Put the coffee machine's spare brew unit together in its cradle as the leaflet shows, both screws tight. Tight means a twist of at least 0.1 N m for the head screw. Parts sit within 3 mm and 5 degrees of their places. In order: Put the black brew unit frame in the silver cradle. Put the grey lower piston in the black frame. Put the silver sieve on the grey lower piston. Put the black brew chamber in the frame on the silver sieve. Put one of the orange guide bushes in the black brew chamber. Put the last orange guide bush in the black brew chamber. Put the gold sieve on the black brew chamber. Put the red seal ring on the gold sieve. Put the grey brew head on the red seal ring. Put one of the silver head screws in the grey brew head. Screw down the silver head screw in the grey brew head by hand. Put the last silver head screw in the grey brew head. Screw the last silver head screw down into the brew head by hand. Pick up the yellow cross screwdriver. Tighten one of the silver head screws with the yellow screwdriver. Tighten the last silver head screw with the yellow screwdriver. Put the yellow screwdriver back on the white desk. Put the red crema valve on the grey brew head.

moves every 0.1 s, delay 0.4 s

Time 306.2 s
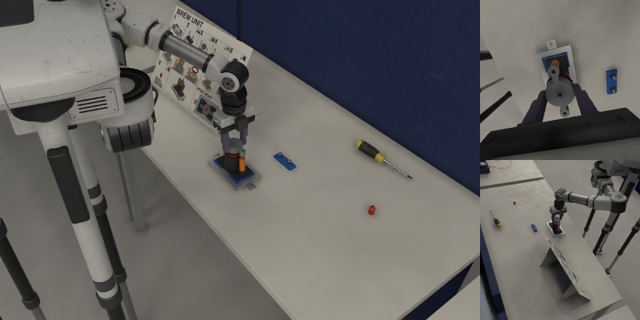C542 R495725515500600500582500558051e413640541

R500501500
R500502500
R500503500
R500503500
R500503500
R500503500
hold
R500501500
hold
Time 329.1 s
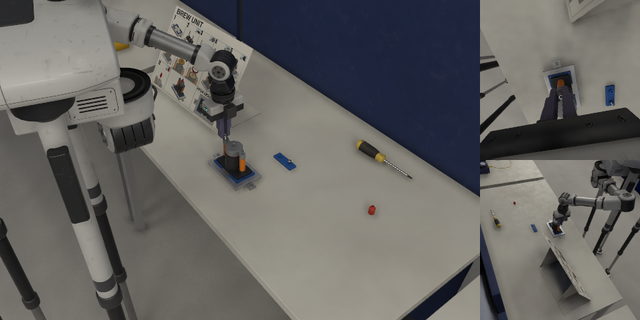C542 R488723526500600500581500559010e402637537

R500502500
R500501500
hold
hold
R500501500500500500514
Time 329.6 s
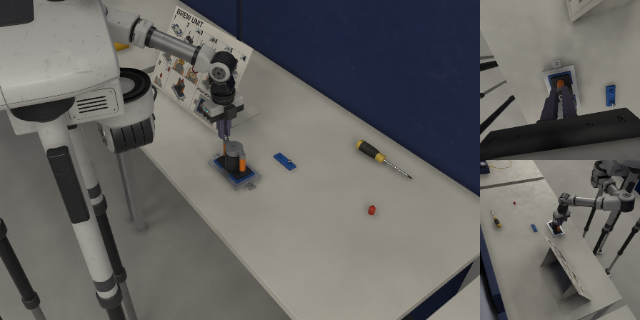C542 R488724526500600500581500559010e403638537

R500501500500500500506
hold
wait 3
R502499498
R504498495
R505498494
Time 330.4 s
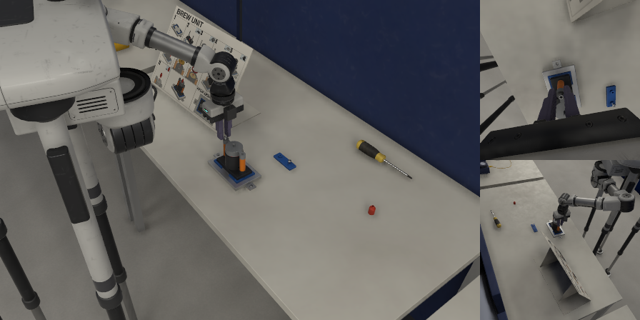C542 R488725526500600500581500559016e402638537

R503499496
hold
hold
hold
R500500500500501500500
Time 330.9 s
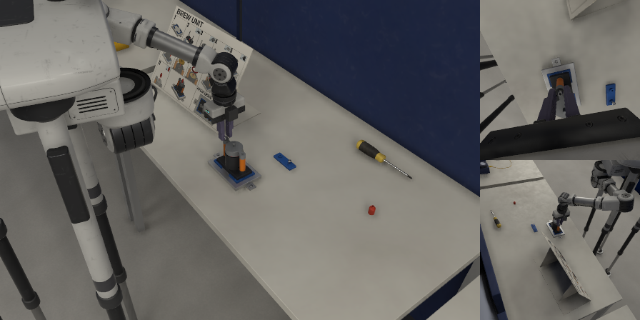C542 R489724524500600500581500559016e404638537

R500500499500505500500
R501500498500509500500
R501500498500508500500
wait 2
R500500500500500500484
hold
